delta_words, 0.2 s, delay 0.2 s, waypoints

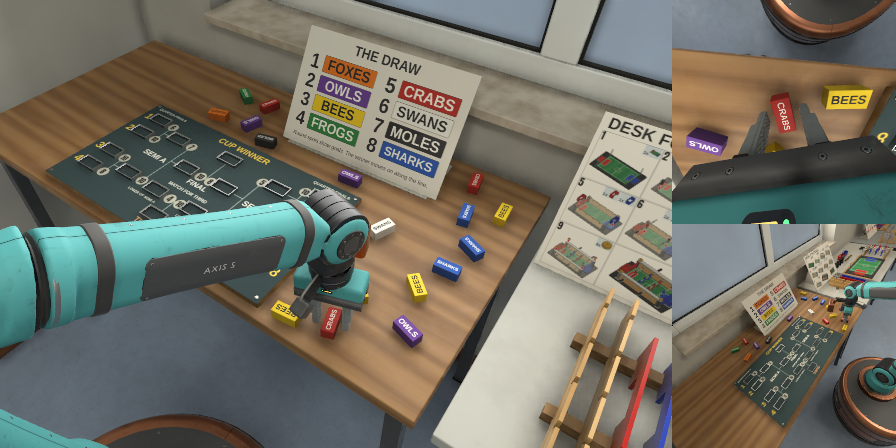R -5 732 495, 0 100 0, -96 0 29, 42. Camera 1556, 0 71 70, 100 0 0

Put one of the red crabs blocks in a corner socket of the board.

R up 1 cw 1 close 42
